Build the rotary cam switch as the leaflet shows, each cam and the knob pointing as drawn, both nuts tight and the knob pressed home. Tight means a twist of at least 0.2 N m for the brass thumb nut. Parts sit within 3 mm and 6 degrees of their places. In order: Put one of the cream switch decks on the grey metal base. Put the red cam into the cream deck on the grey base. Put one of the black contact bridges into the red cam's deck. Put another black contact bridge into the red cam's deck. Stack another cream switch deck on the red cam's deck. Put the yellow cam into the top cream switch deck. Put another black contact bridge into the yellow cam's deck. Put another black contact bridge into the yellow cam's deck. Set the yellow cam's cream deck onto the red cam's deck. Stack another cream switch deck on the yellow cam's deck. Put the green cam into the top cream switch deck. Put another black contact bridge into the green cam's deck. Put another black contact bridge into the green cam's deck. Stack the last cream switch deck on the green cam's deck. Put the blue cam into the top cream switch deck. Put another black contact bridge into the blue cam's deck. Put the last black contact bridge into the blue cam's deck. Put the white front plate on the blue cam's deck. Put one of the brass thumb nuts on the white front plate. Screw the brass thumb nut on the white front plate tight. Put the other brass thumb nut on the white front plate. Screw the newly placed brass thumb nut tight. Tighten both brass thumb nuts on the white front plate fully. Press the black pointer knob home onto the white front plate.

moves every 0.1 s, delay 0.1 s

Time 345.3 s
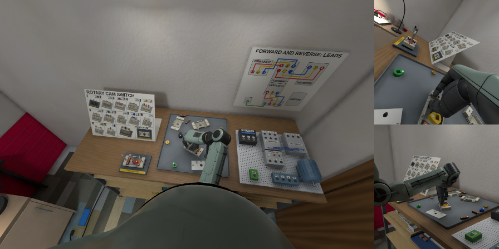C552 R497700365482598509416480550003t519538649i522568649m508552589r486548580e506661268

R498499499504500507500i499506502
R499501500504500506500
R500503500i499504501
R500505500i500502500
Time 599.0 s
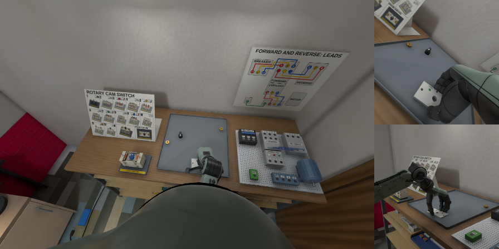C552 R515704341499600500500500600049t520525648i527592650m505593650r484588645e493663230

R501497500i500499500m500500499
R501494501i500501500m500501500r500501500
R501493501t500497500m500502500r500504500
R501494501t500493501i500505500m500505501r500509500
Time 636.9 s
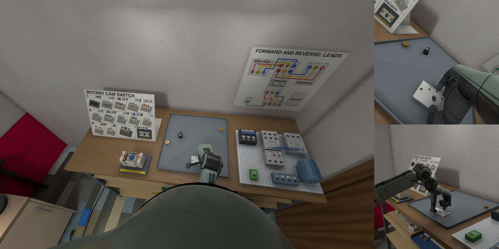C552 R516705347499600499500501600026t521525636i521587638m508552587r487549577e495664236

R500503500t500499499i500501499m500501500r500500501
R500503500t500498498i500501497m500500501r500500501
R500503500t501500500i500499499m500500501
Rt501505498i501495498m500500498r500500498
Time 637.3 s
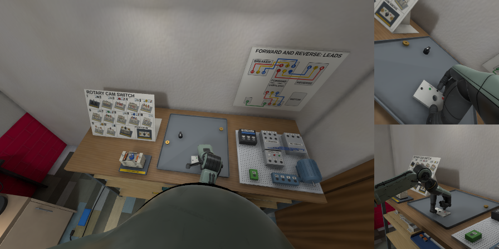C552 R516706347499600499500501600029t521523633i521590635m508552589r487549579e495664236

R500501499t500499499i500501499m500500501r500500501
Rt500503499i501497498m500500499r500500499
Rt500505499i501495498m500500497r500500497
Rt501509497i502491497m500500496
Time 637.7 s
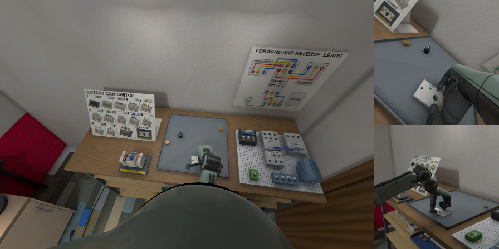C552 R516707346499600499500501600027t521525632i522588634m508552588r487549579e495664235

Rt501505498i501495498m500500496r500500496
Rt500495498i499505498m500500504r500500504
Rt500491500i499509500
Ri499508500r500500504
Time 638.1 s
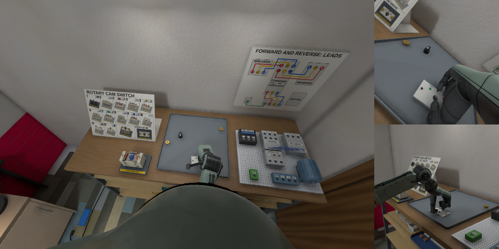C552 R516707346499600499500501600025t522526629i522587631m508552588r487548579e495664235

hold
hold
R499498500499500500500
R499495500t499498502i499501502
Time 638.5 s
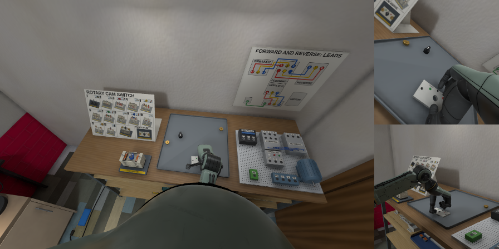C552 R516707346499600498500502600030t522523629i522590631m508553589r487549580e495664235

R500492500497500500500t497495508i498505508
R500492500495500500500t496493511i499503509
R500494501495500500500i499504508
R500497501495500500500t499500502i500498498
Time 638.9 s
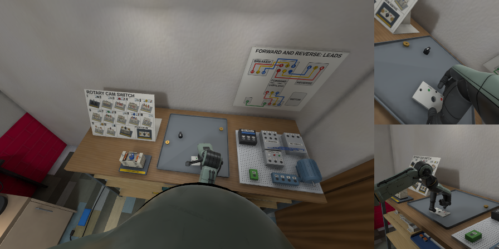C552 R516704346499600493500507600038t519517639i520595640m508553589r487549580e496664238

R500499501495500500500t500504495
R500500500496500500500t502503495i500499495
R500501500497500500500i500500498
Rt502500498i500500499
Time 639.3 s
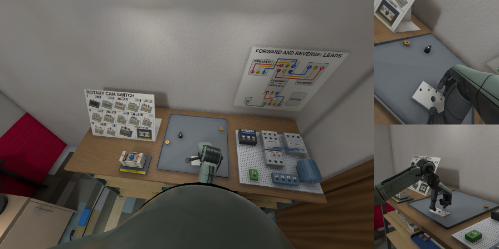C552 R516703346499599487500513599035t519519636i521593636m508553589r487549580e497664242

hold
hold
R500502500
R500504501
R500505500
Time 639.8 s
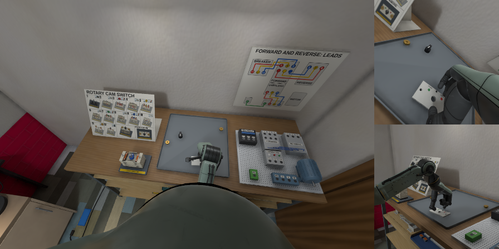C552 R516704346499599486500514599034t521520634i521593636m508553589r487549580e497664243

R500505500
R499505499
R499504498
R500504499
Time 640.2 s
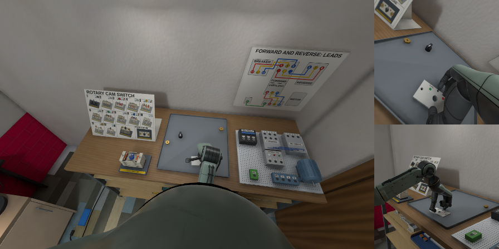C552 R515706346499599486500514599034t521520634i521593636m508553589r487549580e497664243

R500503500
R500503500
R500503500
R500503500
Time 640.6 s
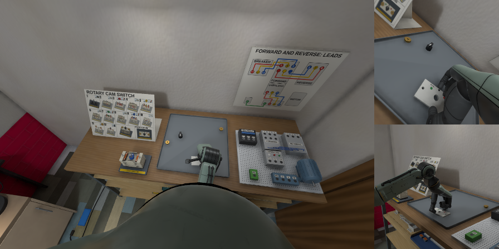C552 R515707346499599487500513599034t521520634i521592635m508553589r487549580e497664242

hold
R500503499
Ri500502501
hold
Ri500503502
Rt500502497i500500498
Rt500502500i500499500
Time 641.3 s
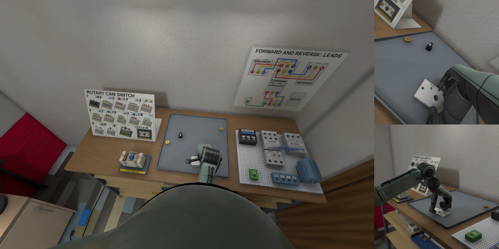C552 R516707346499599487500513599034t521519634i521592635m508553589r487549580e497664242

Rt500505499i500495499m500500497r500500497
Rt500507499i501492499m500500496r500500496
R500502499t501508498i501492498
Rm500500496r500500497
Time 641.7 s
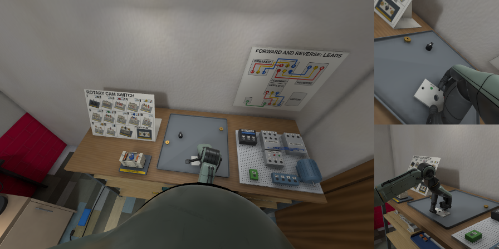C552 R516708346499599487500513599030t521522633i521590634m508553587r487549577e497664242

Rm500500496r500500497
Rm500500496r500500497
Rm500500496r500500497
Rm500500496r500501497
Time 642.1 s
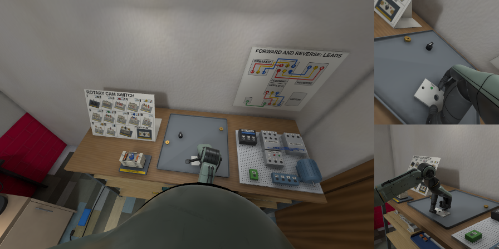C552 R516708346499599487500514599030t521522633i521589633m508553582r487549573e497664242

hold
Rm500500497r500501497
hold
Rm500501498r500501498
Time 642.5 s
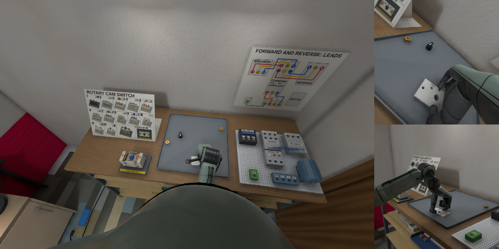C552 R516708346499599486500514599030t521522633i521589633m508553578r487550570e497664242

hold
Rr500502499
hold
hold
R500502499
R500503499
hold
R500504499
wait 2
